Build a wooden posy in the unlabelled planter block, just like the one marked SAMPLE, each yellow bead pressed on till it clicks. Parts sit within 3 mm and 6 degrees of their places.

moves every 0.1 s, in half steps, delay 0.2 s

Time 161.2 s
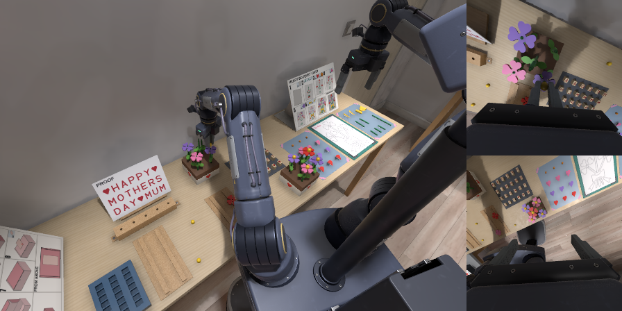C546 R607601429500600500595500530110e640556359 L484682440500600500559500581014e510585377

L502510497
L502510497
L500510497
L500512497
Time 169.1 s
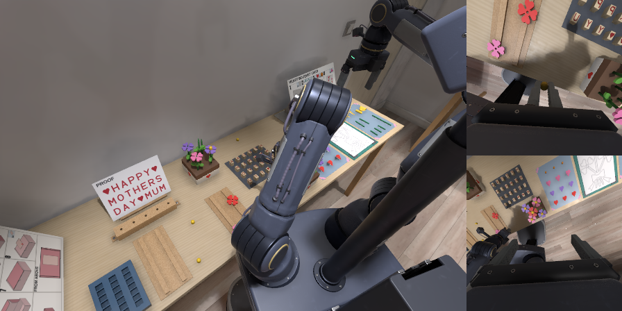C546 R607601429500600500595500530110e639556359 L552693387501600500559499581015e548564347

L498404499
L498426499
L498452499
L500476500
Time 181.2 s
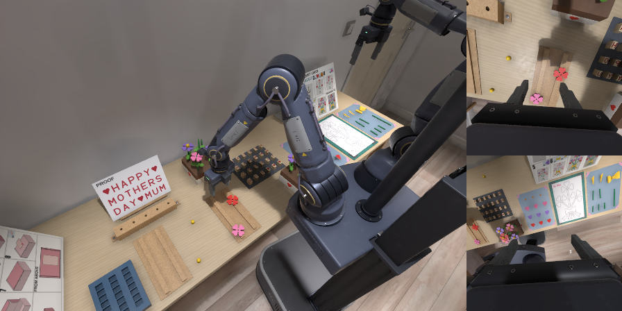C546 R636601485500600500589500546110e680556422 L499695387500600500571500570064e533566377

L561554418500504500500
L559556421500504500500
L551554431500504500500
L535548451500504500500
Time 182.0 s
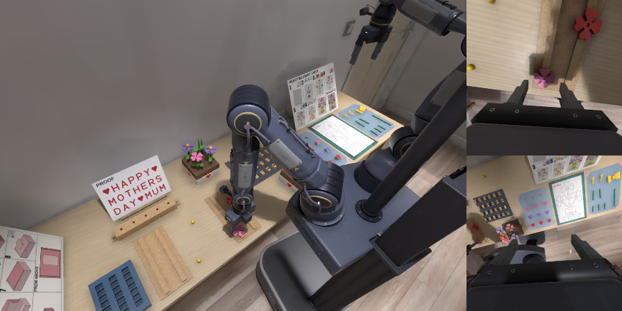C546 R636601485500600500589500546110e680556422 L517716362500600500575500566064e515578362

hold
hold
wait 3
L502512497502500501500
L502526497
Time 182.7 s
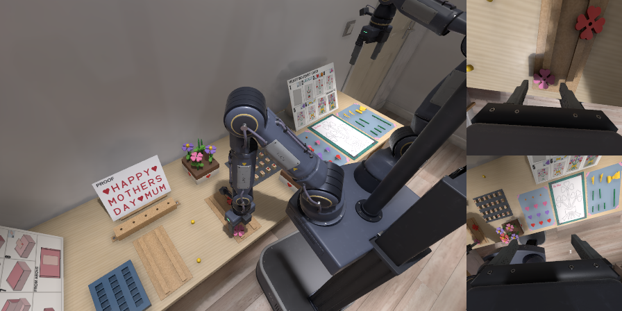C546 R636601485500600500589500546110e680556422 L517716362501600500575500566064e513580363

L502534497
L501534498
L501528498
L501522498
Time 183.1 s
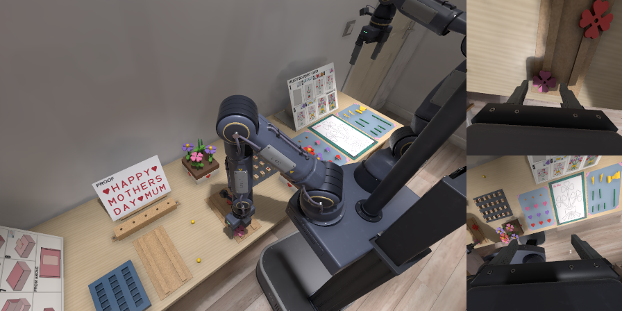C546 R636601485500600500589500546110e680556422 L517722362500600500575500566064e509585362

L501514498500500503500
L503508500
hold
hold
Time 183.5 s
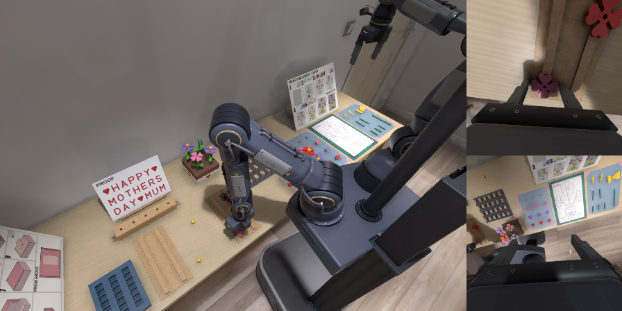C546 R636601485500600500589500546110e680556422 L517726362499600500575500566064e505590362

hold
L502498497500500500483
hold
hold
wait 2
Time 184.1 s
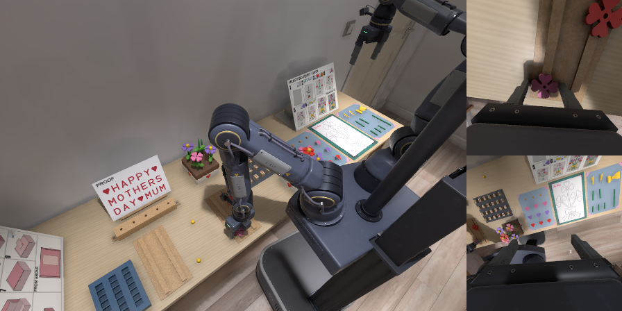C546 R636601485500600500589500546110e680556422 L517726362499600500575501566061e504591362

hold
L500496500500500500494
L497478508
L491458521
L479442547
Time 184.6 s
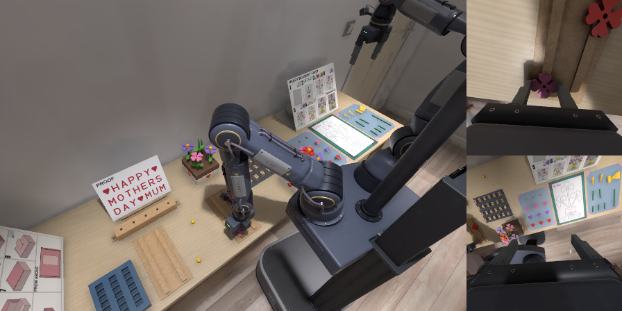C546 R636601485500600500589500546110e680556422 L517726362499600500575500566052e504590362

L466436573
L458434587
L457436591500502500500
L457436591
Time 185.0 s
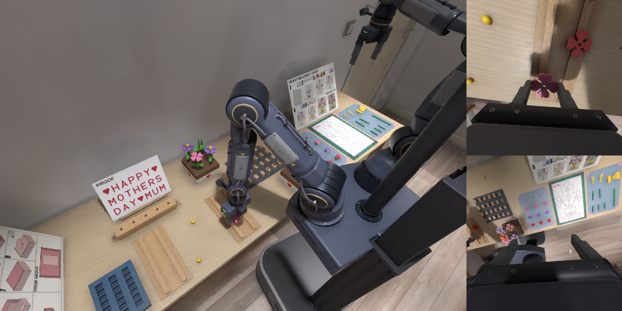C546 R636601485500600500589500546110e680556422 L512714373499600500575500566052e515579370

L456436592
L454436591
L456438590500502500500
L454436591
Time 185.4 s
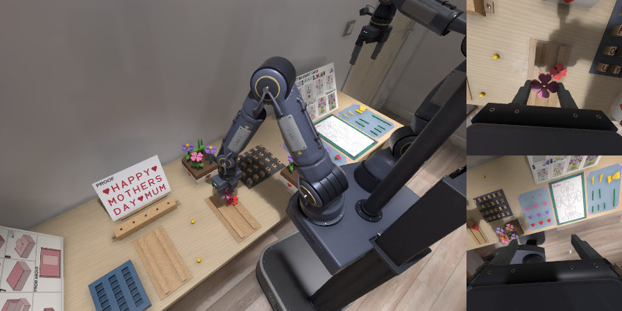C546 R636601485500600500589500546110e680556422 L503701392500600500575500566052e530570383

L457436591
L457438588
L454436591500502500500
L454436591
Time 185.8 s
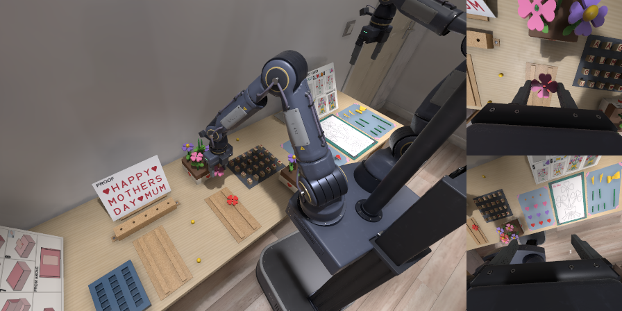C546 R636601485500600500589500546110e680556422 L494688411500600500576500565052e537568388

L457438591e502520540
L457436591e498524542
L457438591e491532544
L454444591e482542546
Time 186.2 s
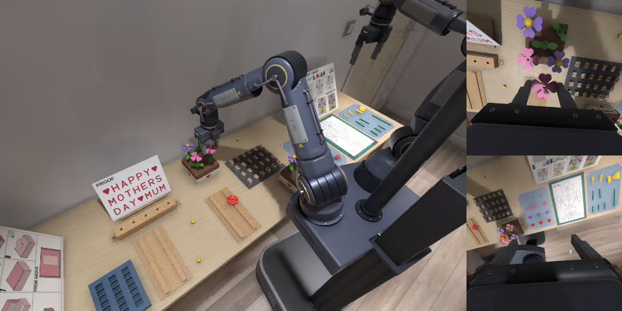C546 R636601485500600500589500546110e680556422 L484675430500600499576500565052e539571395

L455456594501502498500e472556552
L459494582
L464530569502502501500
L479546540502502501500
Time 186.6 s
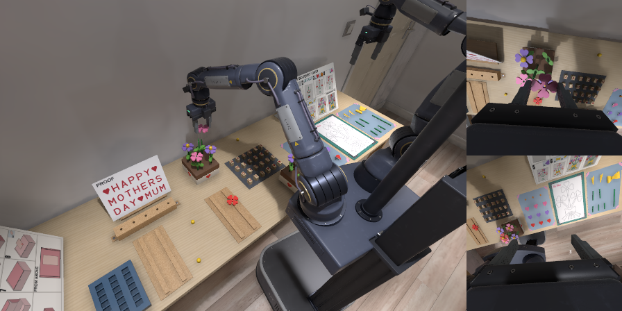C546 R636601485500600500589500546110e681556422 L477665447500600499577500564052e536579404

L492542514
L500526500
L502514497
L501504498
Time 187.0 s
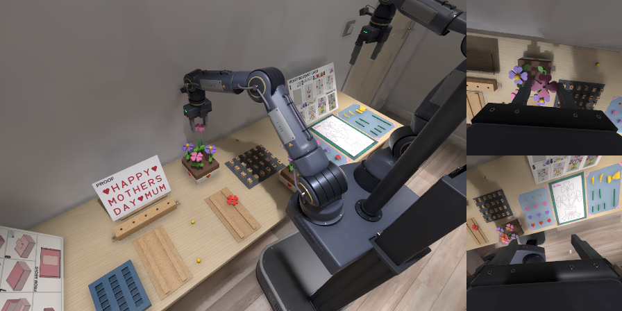C546 R636601485500600500589500546110e681556422 L472673457501600500577500563052e531589411

hold
hold
hold
hold
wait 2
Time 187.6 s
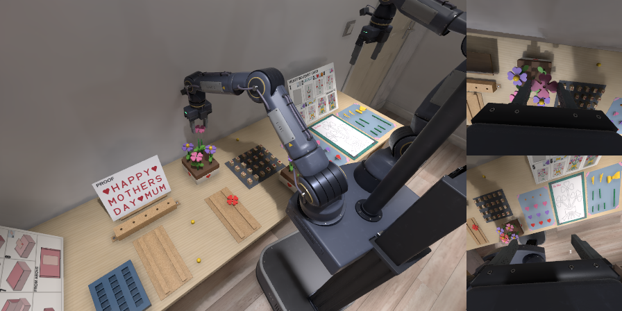C546 R636601485500600500589500546110e681556422 L472675457500600500577500563052e530590411

L505520494
L510540487
L509552485
L507548488
L505538494
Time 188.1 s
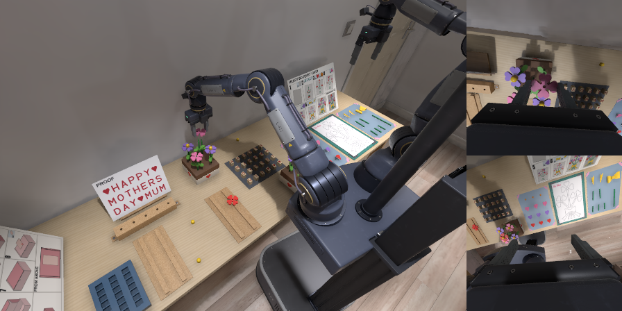C546 R636601485500600500589500546110e681556422 L473680455501600500577500563052e530590412

L504524498
L503516500
L501514498
L501512498
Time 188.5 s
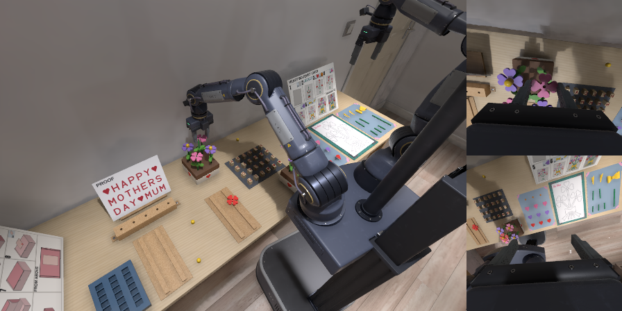C546 R636601485500600500589500546110e681556422 L473687454500600500578500563052e529592413

L501510498
L501506498
hold
hold
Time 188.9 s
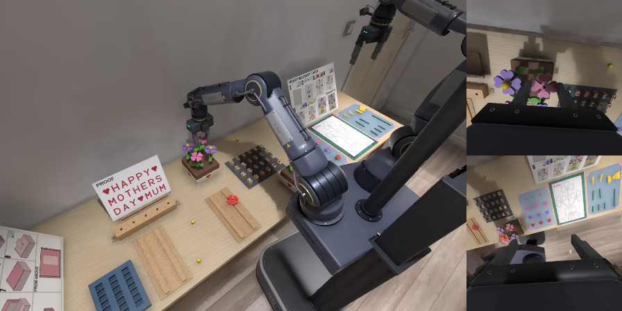C546 R636601485500600500589500546110e681556422 L473690454500600500578500563052e529594413

L501498498500500500515
L501498498500500500511
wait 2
L501496498
L501476498
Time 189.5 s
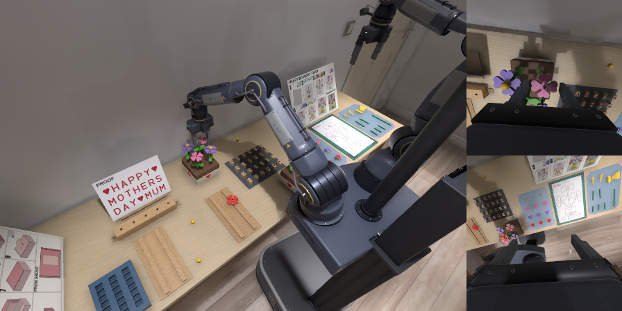C546 R636601485500600500589500546110e681556422 L473690454501600500577500563067e529594414

L501448496
L501418488
L501404476
L500422444e519446462
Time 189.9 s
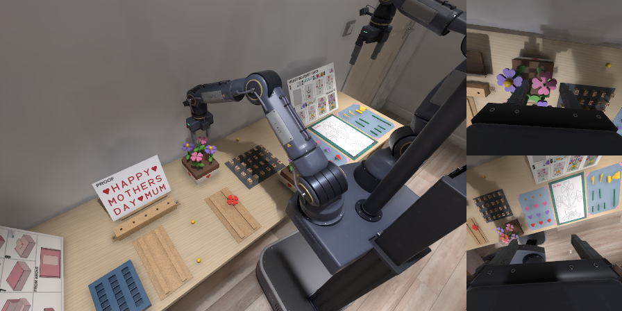C546 R636601485500600500589500546110e681556422 L473686454501600500577500563063e529592412

L499454413
L499498398
L497532394
L498554395
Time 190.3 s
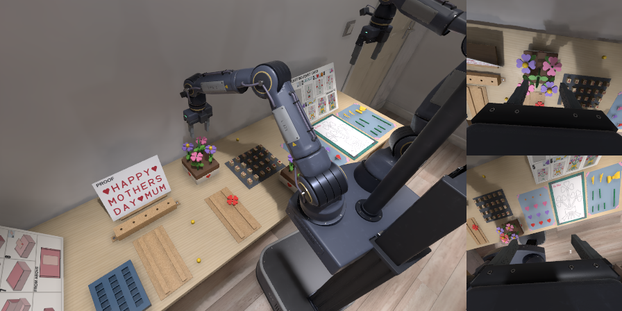C546 R636601485500600500589500546110e681556422 L473671444500600500577500563063e533581404

L499558398
L499558400
L497560399
L497560399
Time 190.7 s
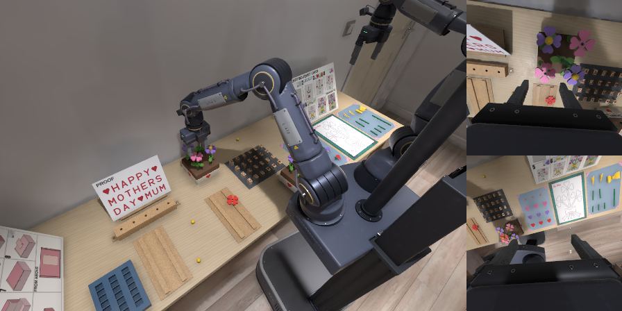C546 R636601485500600500589500546110e680556422 L472680423501600500578500563063e530576396

L499558400499502502500
L500560399
L499558403
L497560399
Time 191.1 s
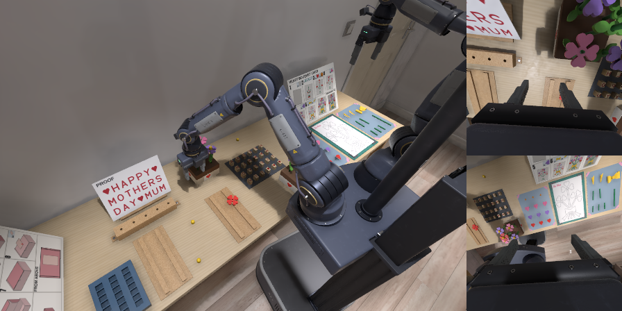C546 R636601485500600500589500546110e680556422 L471692403500600500578500563063e524577389

L498560402
L500562409e456534466
L500560422e459536468
L500550447e466534479
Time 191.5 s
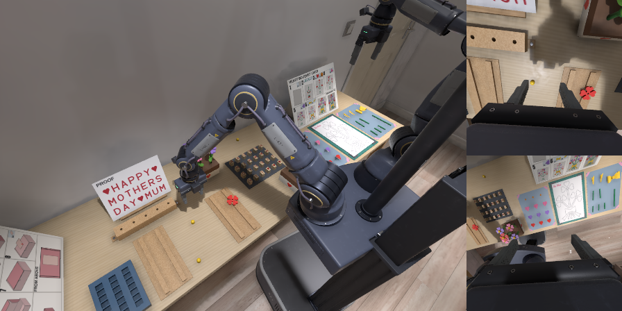C546 R636601485500600500589500546110e680556422 L470705383500600500578500562063e515582381

L500536474e476526489
L501522493e487518497
L503510500e494510501
Le499504502
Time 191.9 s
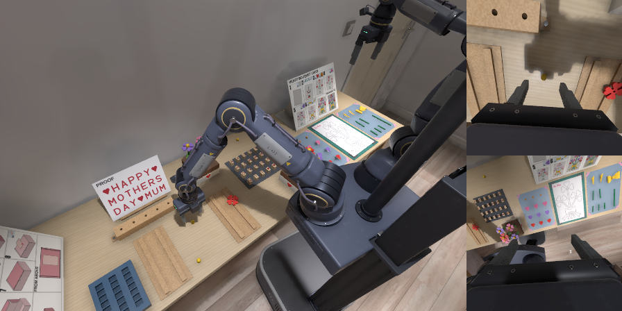C546 R636601485500600500589500546110e680556422 L470715372500600500578500562063e508589376

hold
L501498498
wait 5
L501512498502500501466
L502526497
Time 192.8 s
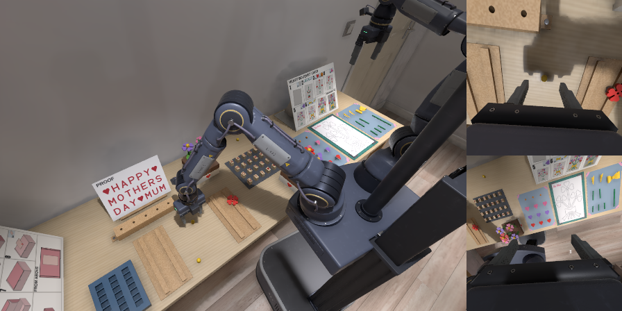C546 R636601485500600500589500546110e680556422 L470717371500600499578500562063e507590376

L502536497
L503536500
L503532500
L503524500
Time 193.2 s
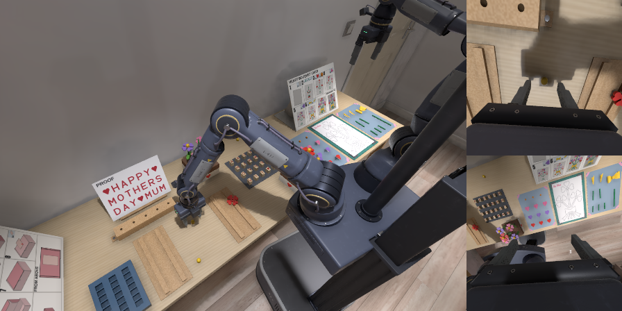C546 R636601485500600500589500546110e680556422 L470723371500600500578500563047e505593376

L501514498
L500506500
hold
hold
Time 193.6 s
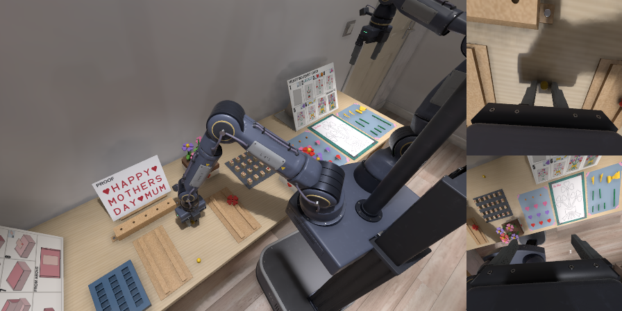C546 R636601485500600500589500546110e680556422 L470728371500600500578500562029e502597376

hold
L501498498500500500471
hold
hold
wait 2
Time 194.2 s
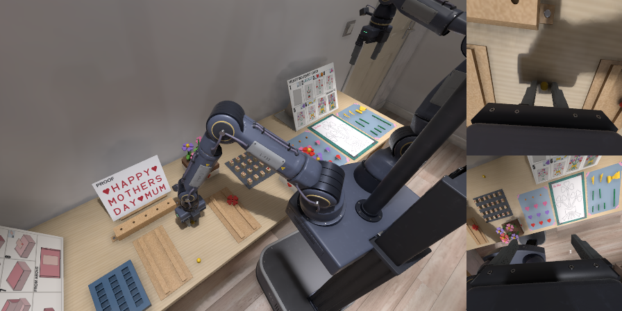C546 R636601485500600500589500546110e680556422 L470728371500600500578500562024e502598376

hold
L503486500
L503466500
L503440512
L503418532
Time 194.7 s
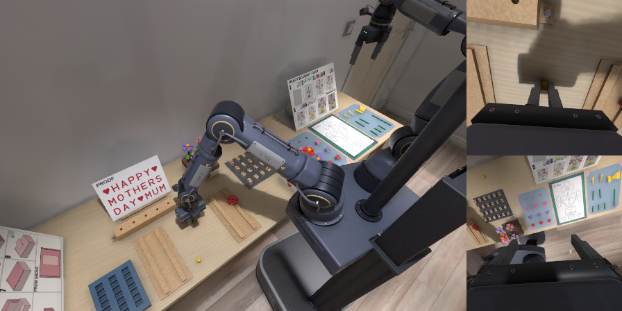C546 R636601485500600500589500546110e680556422 L470728371500600500578500562015e503597376

L504410554
L503416568
L503424578e551462542
L502430585e548470542
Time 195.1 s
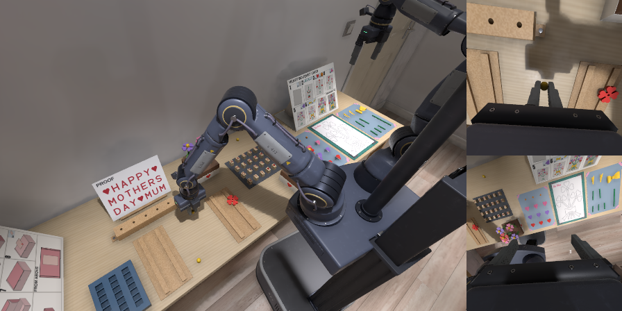C546 R636601485500600500589500546110e680556422 L470712377499600500578500562015e511586379

L504434589e543476539
L503434594e540478533
L503436594e537484534
L504438589e532490530
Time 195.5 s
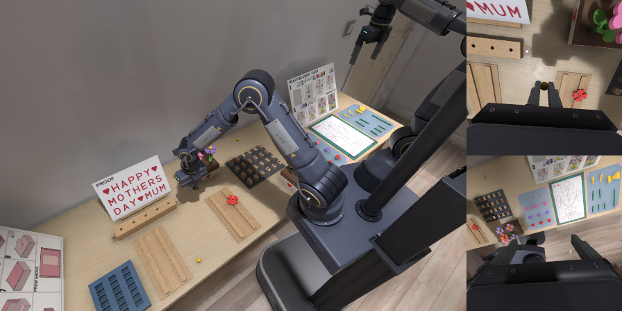C546 R636601485500600500589500546110e680557422 L471700392500600500578500563015e521579386

L503436591e529494531
L504438589501500498500e525496530
L504438592
L503438591
